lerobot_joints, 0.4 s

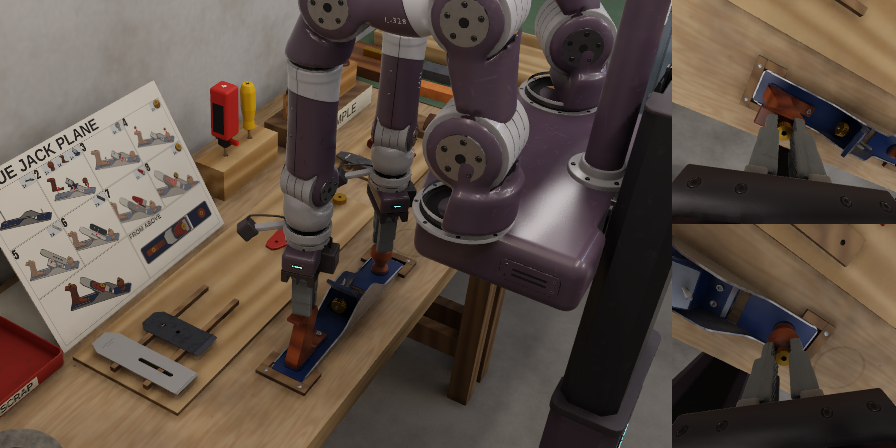R joints -30 25 74 82 108 0 60, 281 -59 924, 0 0 -100, 68 -73 0, 17. L joints 4 8 78 94 -102 0 -66, 281 204 972, 1 -1 -100, 28 -96 1, 17. Torso joints 908. Base. Camera -217 1038 1836, 38 -71 -59, -86 -51 5
{"right_j1.pos": -30.3, "right_j2.pos": 24.7, "right_j3.pos": 73.6, "right_j4.pos": 81.5, "right_j5.pos": 107.6, "right_j6.pos": 0.1, "right_j7.pos": 59.8, "right_grip.pos": 18, "left_j1.pos": 4.0, "left_j2.pos": 7.6, "left_j3.pos": 77.8, "left_j4.pos": 94.2, "left_j5.pos": -101.7, "left_j6.pos": -0.3, "left_j7.pos": -66.3, "left_grip.pos": 18, "t1.pos": 907.7, "forward.pos": 0.0, "left.pos": 0.0, "turn_left.pos": 0.0}

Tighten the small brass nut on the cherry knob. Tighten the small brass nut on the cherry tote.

{"right_j1.pos": -30.2, "right_j2.pos": 24.8, "right_j3.pos": 73.4, "right_j4.pos": 81.7, "right_j5.pos": 107.3, "right_j6.pos": 0.1, "right_j7.pos": 59.5, "right_grip.pos": 34, "left_j1.pos": 3.7, "left_j2.pos": 7.9, "left_j3.pos": 77.0, "left_j4.pos": 94.8, "left_j5.pos": -101.3, "left_j6.pos": 0.0, "left_j7.pos": -65.9, "left_grip.pos": 34, "t1.pos": 907.9, "forward.pos": 0.0, "left.pos": 0.0, "turn_left.pos": 0.0}
